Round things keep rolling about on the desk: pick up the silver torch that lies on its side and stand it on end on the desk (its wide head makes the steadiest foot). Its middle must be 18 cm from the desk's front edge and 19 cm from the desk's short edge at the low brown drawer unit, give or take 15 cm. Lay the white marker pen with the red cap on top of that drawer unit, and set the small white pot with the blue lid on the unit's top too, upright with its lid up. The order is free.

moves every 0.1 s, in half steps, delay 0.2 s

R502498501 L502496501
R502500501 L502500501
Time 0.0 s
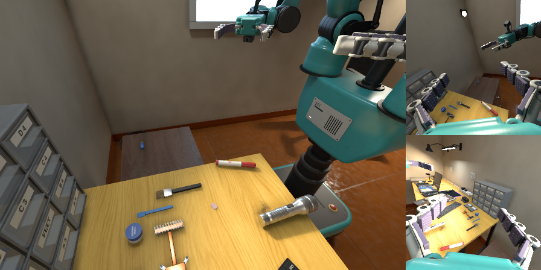C540 R525527388460508409409508541116e601444449 L559517334427510567568507573116e645441347

R502510501e497514501 L502510501e498512499
R502522501e498526499 L502524501e498526499
R502538501e498542499 L502538501e498542499
R502550501e493552501 L503550502e497552496
R502558501e485560498 L503558502e493556492
R502560501e485560498 L502560501e493558492
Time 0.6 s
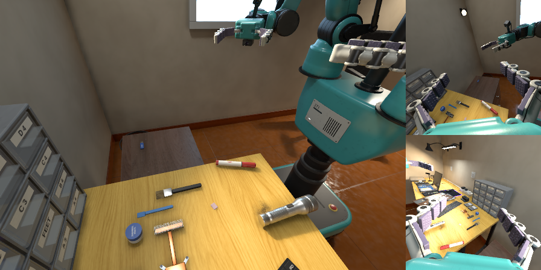C540 R525531388460508409409508541116e600447449 L559521334427510567568507573116e645444346

R502556501e489558499 L502556501e495556493
R503552502e496556500 L502552501e497556496
R503552502e500556500 L503552504e500556500
R503552502e498556499 L501552503e498556499
R502552501e496556500 L502552501e497556498
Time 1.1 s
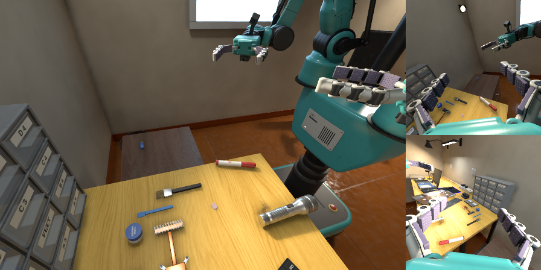C540 R525543388460508409409508541116e598459449 L559533334427510567568507573116e644456345

R500552500e497556501 L502552501e498556499
R502552501e498556499 L502550501e500556500
R502552501e497556501 L502552501e498556499
R501552503e496556500 L502552501e497556496
R501550503e498556499 L502552501e498556499
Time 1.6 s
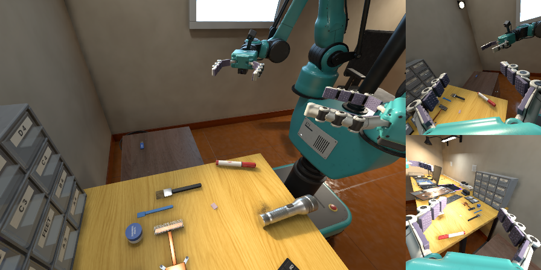C540 R525555388460508409409508541116e598471449 L559545334427510567568507573116e644467345

R502554501e497558501 L502554501e498556499
R502552501e498556499 L502552501e500556500
R502544501e507552499 L502544501e503552506
R502532501e516540500 L502530501e508544511
Re513524501 L503516502e506528510
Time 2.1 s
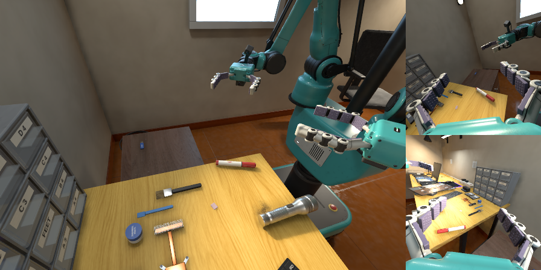C540 R525566388460508409409508541116e598482449 L559556334427510567568507573116e644479345

L503504502
hold
hold
R485508478503500499500
R467516452505502498500
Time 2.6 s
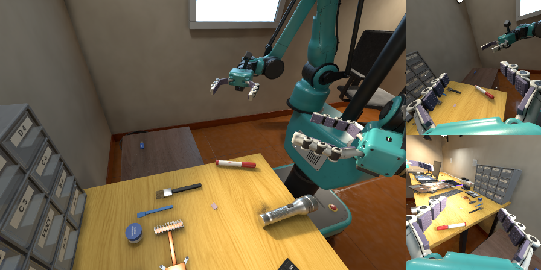C540 R525571388460508409409508541116e601487449 L559560334427510567568507573116e645484347

R447528422512504495500
R438534406519506490500
R431538397526506487500
R430538392528508486491
R428538391530508487500
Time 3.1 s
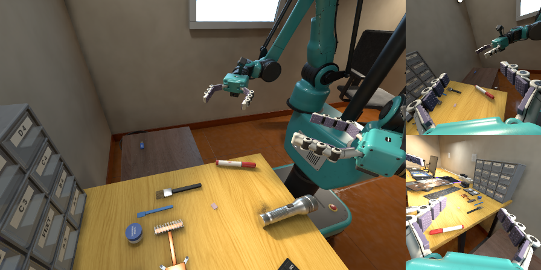C540 R518575378459514410410509542116e598489444 L559561334427510567568507573116e645484347

R428538391533508486480
R427538393533508486500
R427538393531510485490
R425538392531510485500
R426538390531510485489
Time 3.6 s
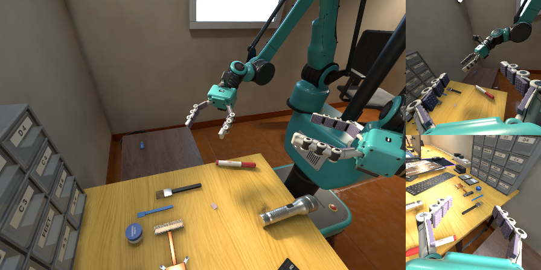C540 R503584355458537417413508548096e595491435 L559561334427510567568507573116e645484347

R425538392533508486500
R427538393533508486488
R427538393531508485500
R427538393530510487497
R427538393530510487500
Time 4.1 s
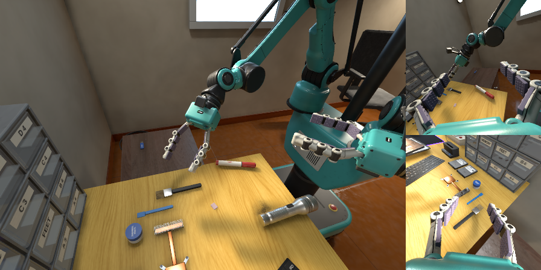C540 R487593332458559431416505555065e587500422 L559561334427510567568507573116e645484347

R430538396527508488500
R435532407521506491500
R447526422514504496500
R466516451505504498500
hold
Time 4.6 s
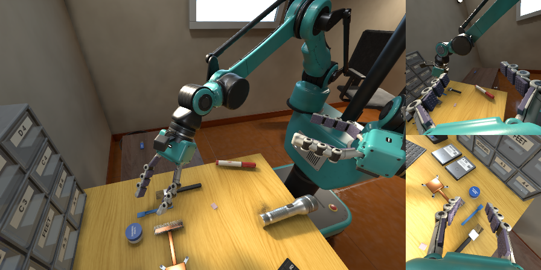C540 R472602309462576447420501559062e575519405 L559561334427510567568507573116e645484347

hold
hold
hold
R502496501
hold
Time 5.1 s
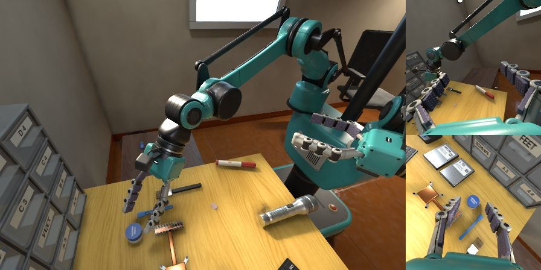C540 R468604303462578450421500561062e572528401 L559561334427510567568507573116e646484347

hold
R501492503
R501492503
hold
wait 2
R495514497
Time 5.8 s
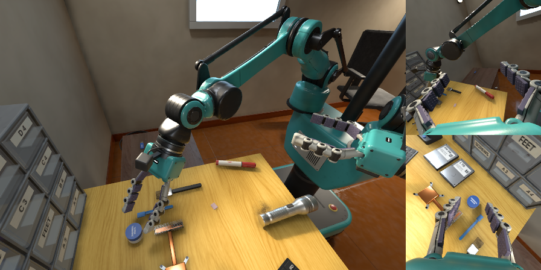C540 R468603303462578450421500561062e572528401 L559561334427510567568507573116e645484347

R488532489
R484544484
R483544481
R487536486
R492526489
R496514495
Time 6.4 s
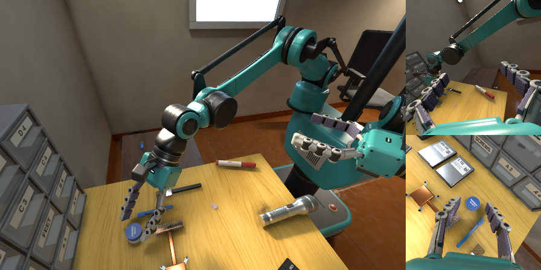C540 R465610300462578450421500561062e570535398 L559561334427510567568507573116e645484347

hold
hold
hold
R502496501500500500463
hold
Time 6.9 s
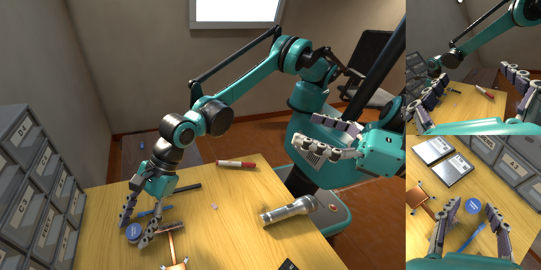C540 R464614299462578450421500561062e568539397 L559561334427510567568507573116e645484347

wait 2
R501496503
hold
R501494503
R501480503
R500460504
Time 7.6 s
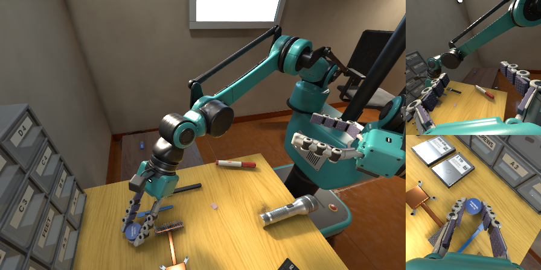C540 R464614299462578450421500561035e568539397 L559561334427510567568507573116e645484347

R500434509
R499418518
R499416527
R499426531
R498452524
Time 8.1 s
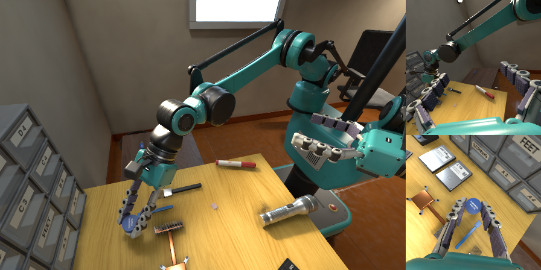C540 R464604300462578450421500561035e569535398 L559561334427510567568507573116e645484347

R498474515
hold
R501494503
hold
hold
R497496530
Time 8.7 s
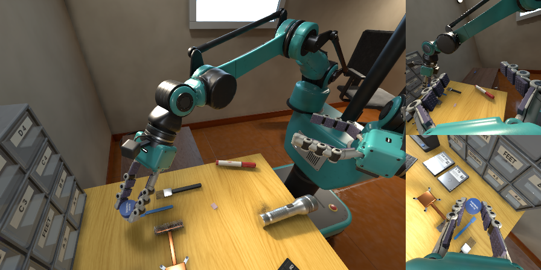C540 R463596304462578450421500561035e570529401 L559561334427510567568507573116e645484347

R491498561
R484502599500504500500
R481506620500508500500
R481512632500512500500
R479518635501512498500
R479524635501512498500
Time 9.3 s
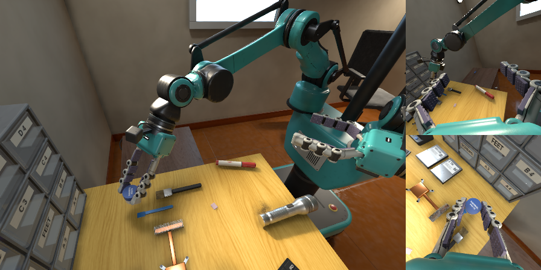C540 R461597316461577450422500562035e571522407 L559561334427510567568507573116e645484347

R480532633501512498500
R480542631500512500500
R482550627500512500500
R482560623503512499500
R483570617503512499500
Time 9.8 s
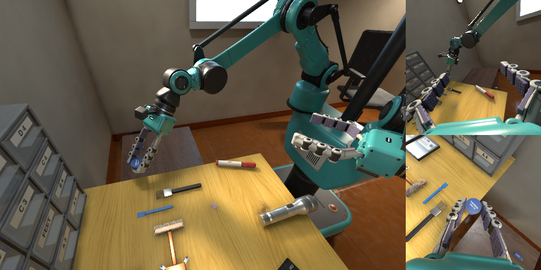C540 R456603344457577454427501569035e571515418 L559561334427510567568507573116e645484347

R485582609503512499500
R487592601501512498500
R489600593501510498500
R491604586500510500500
R492608580502510501500
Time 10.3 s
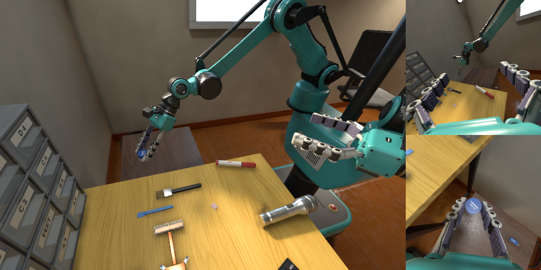C540 R453619368453577458434500575035e566517425 L559561334427510567568507573116e645484347

R491612573502510501500
R493614565503508499500
R495614554501506498500
R496602539
R498584524
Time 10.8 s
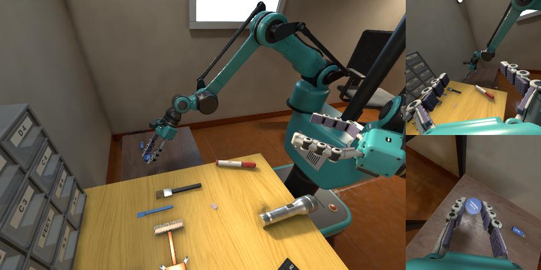C540 R450643384449577461439500579035e557529429 L559561334427510567568507573116e645484347

R500560512
R502538505
R503520504
hold
hold
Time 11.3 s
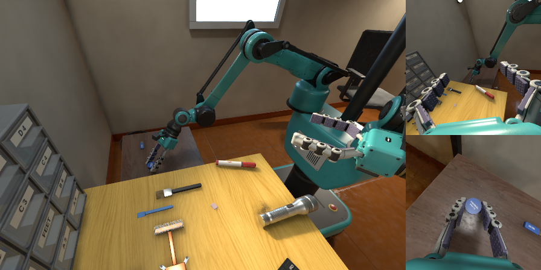C540 R450660389449578462440500580035e551542430 L559561334427510567568507573116e645484347

hold
R500498500500500500532
hold
hold
hold
hold
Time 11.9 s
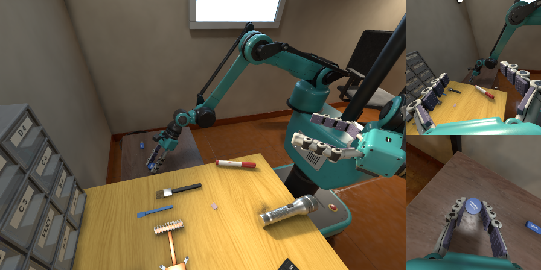C540 R450661389450578462440500580037e550543430 L559561334427510567568507573116e645484347

hold
R502494501
R508478507
R515458511
R528426520
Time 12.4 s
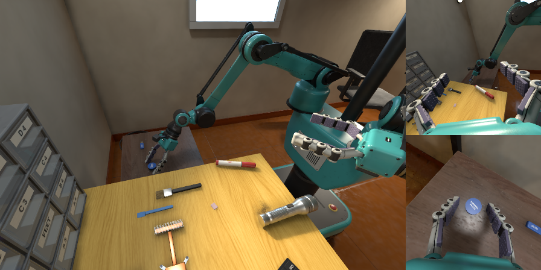C540 R450661389450578462440500580068e550543430 L559561334427510567568507573116e645484347

R535404527
R539398529
R534408526
R523438515
R511466509
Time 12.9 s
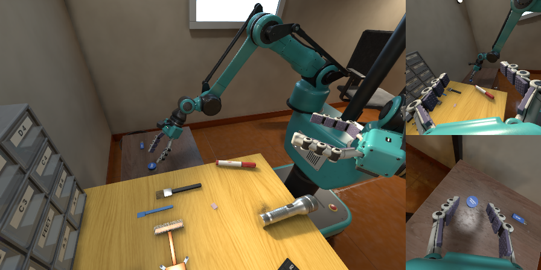C540 R456646394450578462440500580068e556529433 L559561334427510567568507573116e645484347

hold
hold
hold
R520486518500502500500 L489518515498496495500
R538476535 L474540529497490489500
R561462555500506500500 L464558540496482479500
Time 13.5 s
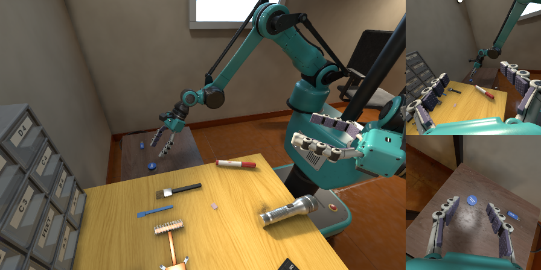C540 R458640395450578462440500580068e559522434 L559561334427510567568507573116e645484347

R573456566500508500500 L462564543494474474486
R583450574500512500500 L463568541493470468500
R585448577500514500500 L464568540490468465471
R587448578500514500500 L467566534489468462500
R587448578500514500500 L468564533489470462469
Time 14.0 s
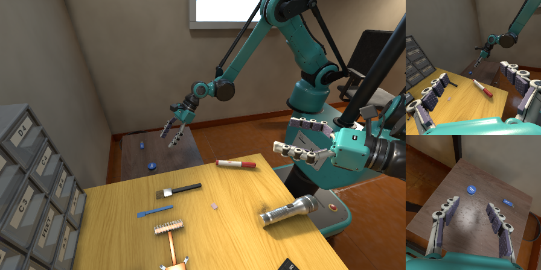C540 R469633405448577464444500583068e567512439 L552572341421522558559500581116e644484350

R587448578500512500500 L473562528487470461500
R587448578500512500500 L474558527487472461486
R588448577501512498500 L477556524486472460500
R589448579501514498500 L478552522485472462487
R588450577501514498500 L479550521485472462500
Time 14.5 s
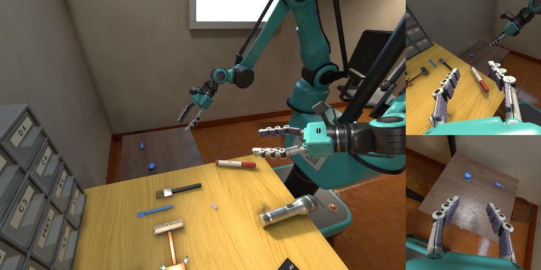C540 R487623422444577469452500588068e581498446 L545586348421548538540493591064e647483358

R584450575502512501500 L480548519484472463495
R575456567502510501500 L481546517484474463500
R563462556 L482544515484474463500
R542474535500504500500 L481546517485478469500
L481548517487482474500
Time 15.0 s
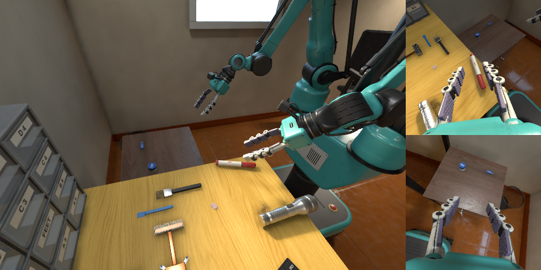C540 R504613438442577475460500592068e599488451 L540598352432571518520495598047e648482362

L486536513
R502498501 L494518506496494491500
L502504501499498497500
hold
hold
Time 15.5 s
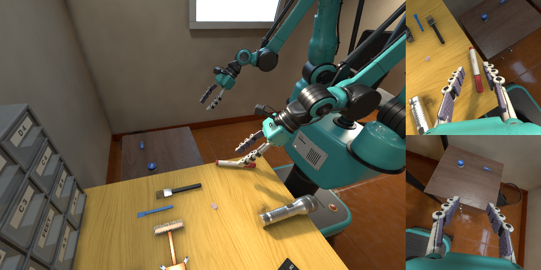C540 R509610442442578476461500592068e606486452 L536607355444583504508500600047e639484362

hold
hold
hold
L503494499
hold
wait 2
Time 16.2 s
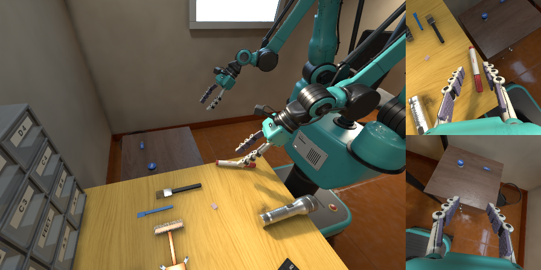C540 R509610442442578476461500592068e606486452 L536607355444583504507500600047e639484362

hold
L495516504
L489534508500498500500
R501498498 L484544507
R501498498 L486540504
L492524502
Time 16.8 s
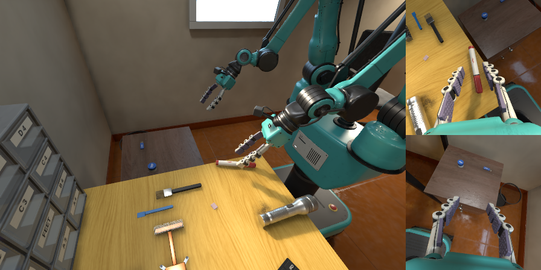C540 R509610442442578476461500592068e606486452 L536609355444583504507500600047e636485362

hold
L500500500
hold
hold
L501498498500500500461
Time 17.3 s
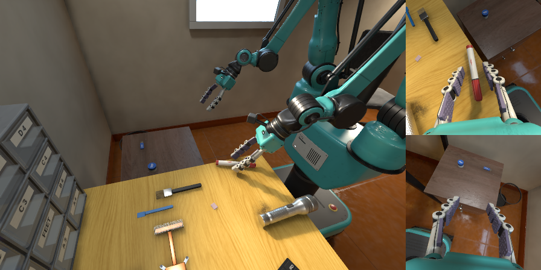C540 R509610442442578476461500592068e606486452 L534614356444583503507500600047e628487361

hold
hold
hold
hold
hold
L502486501
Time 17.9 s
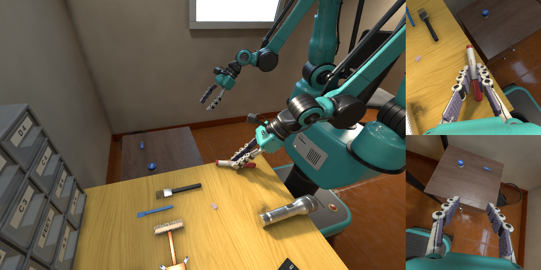C540 R509610442442578476461500592068e606486452 L533615356444583503507500600016e628487361

L502470501
L498448503
L493426508
L488418514
L483420518
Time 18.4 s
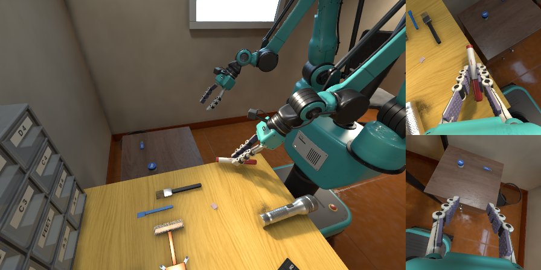C540 R509610442442578476461500592068e606486452 L533610356445583503507500600016e632486362

L481440517
L487464511
hold
hold
hold
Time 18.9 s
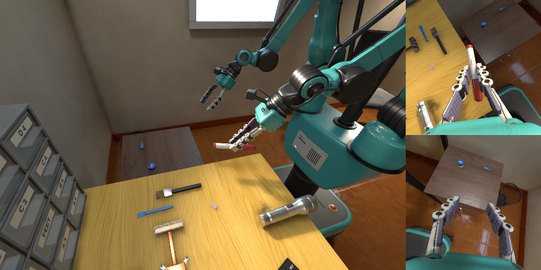C540 R509610442442578476461500592068e605486452 L530597359444583503506500600016e645483363

L502496501
L497496501
L470492500503502499500
L438492500504506497500
L406502512508516493500
L389518527512526491500
L387538547514532492500
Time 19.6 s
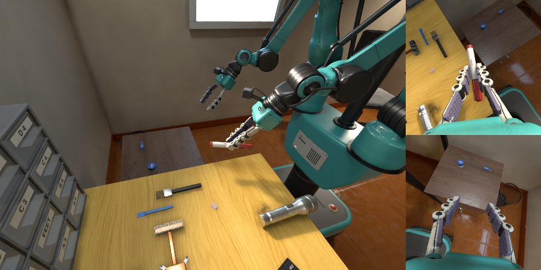C540 R510610442442577476461500592068e606486452 L526596359445583505508499600016e642483363

L392554561515534494500
L403568574511532497500
L416576581508530498500
L424584586503528502500
L431588587503524504500
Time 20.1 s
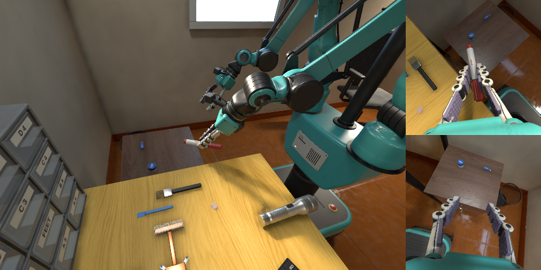C540 R509610442442578476461500592068e606486452 L503605369452585523528490596016e616492361

L435590587499522506500
L440592588496520507500
L441592589493518508500
L442594587492516509500
L442594587492514509500
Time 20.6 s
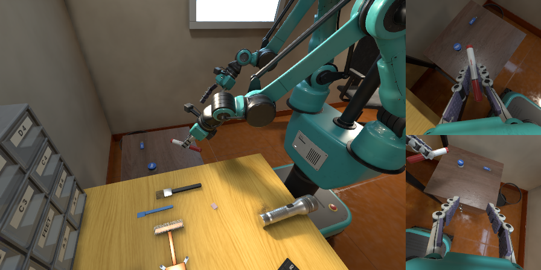C540 R509610442442578476461500592068e606486452 L487624387456584531544490589016e595508365

L443596585492512509500
L447598583493510508500
L452598574494506506500
L461590558
L473578540
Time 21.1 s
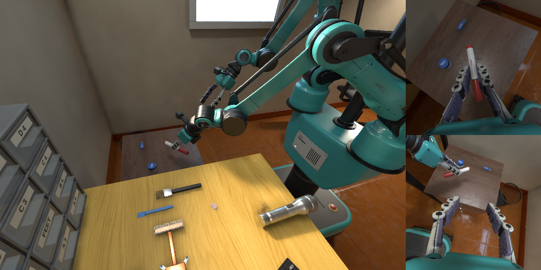C540 R509610442442578476461500592068e606486452 L475645405454583531554498584016e581528375

L486558522
L495540509
L501522503
hold
hold
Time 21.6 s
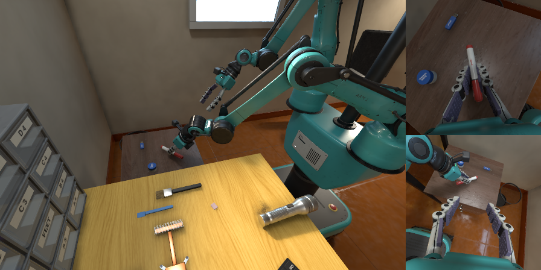C540 R509610442442578476461500592068e606486452 L469661413453583531555500584016e575544380

hold
L501498498500500500536
hold
hold
hold
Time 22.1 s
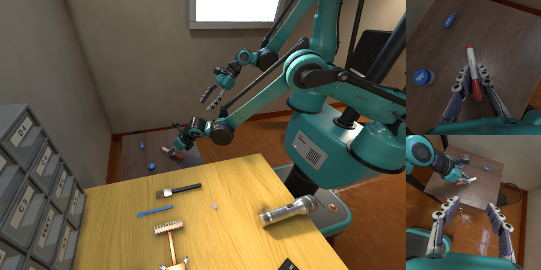C540 R509610442442578476461500592068e606486452 L469662413453583531555500584017e574545380

hold
hold
L503494499
L506484497
L510468494
L518446489
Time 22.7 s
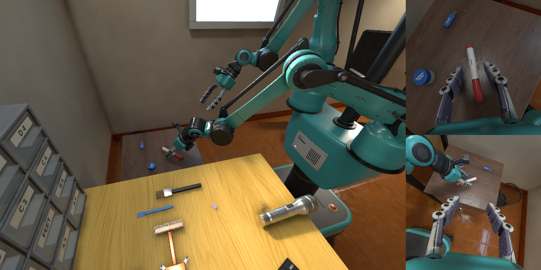C540 R509610442442578476461500592068e606486452 L469662413453583531555500584052e574545380

L525428484
L526420482
L525426484
L518450489
L510472494
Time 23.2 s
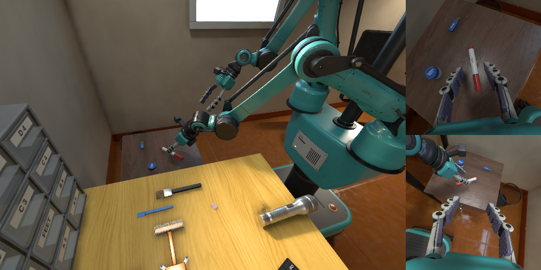C540 R509610442442578476461500592068e606486452 L472652411453583531555500584052e578535378

hold
hold
hold
L514478483500504500500
L529456464498510499500
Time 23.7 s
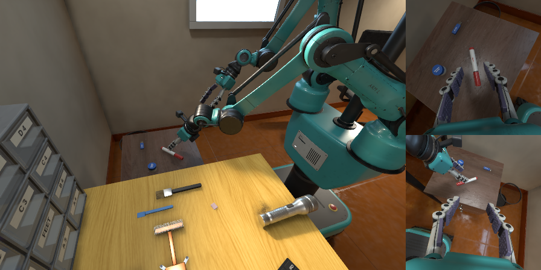C540 R509610442442578476461500592068e606486452 L474646410453583531555500584052e580529378

L545436445496520500500
L552426435496532500500
L552426435493540501500
L551430437493544501500
L550434439493546501500
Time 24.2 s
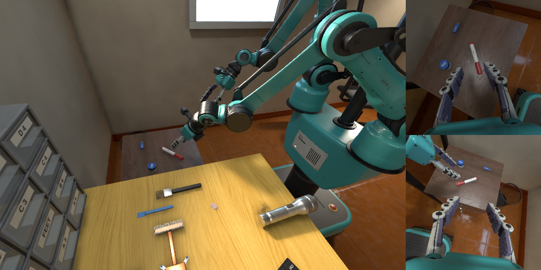C540 R509610442442577476461500592068e606486452 L481636401457584534565502576052e585521373

L549438441493548501500
L550440439493548501500
L550442439493548501504
L550442439493548501500
L550444439492548498500
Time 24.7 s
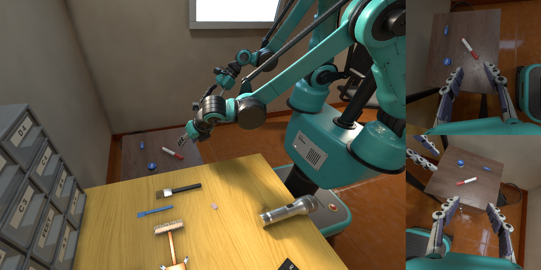C540 R509610442442578476461500592068e606486452 L491623389469586542586506550052e593510364

L551446437492548498500
L551448434493546501500
L551450434493546501500
L551454434493548501500
L551456434493548501500
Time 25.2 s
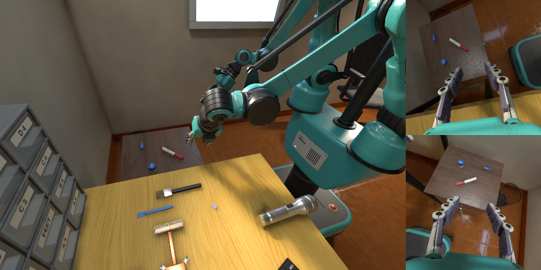C540 R509610442442578476461500592068e606486452 L502612375484588545598508518056e599504358

L552458435494548499500
L553460434493546501500
L553462434491546500504
L551466433491548500500
L551468433491548500500
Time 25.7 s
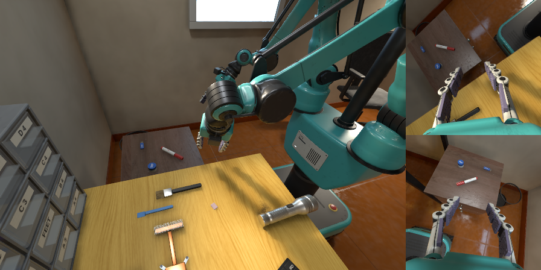C540 R509610442442578476461500592068e606486452 L512604362499590543598509484056e604501354

L552472431493548501500
L552476431493548501500
L553478429493546501500
L552480431493546501500
L552484431493548501500
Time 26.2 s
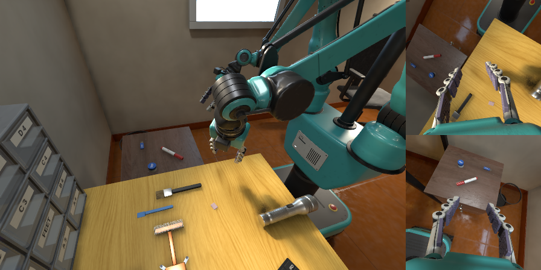C540 R509610442442578476461500592068e606486452 L523598348512592536587508451060e608499351

L552490431491548500500
L551494430491548500500
L552498428491546500500
L551500430493548501500
L551506430493548501500
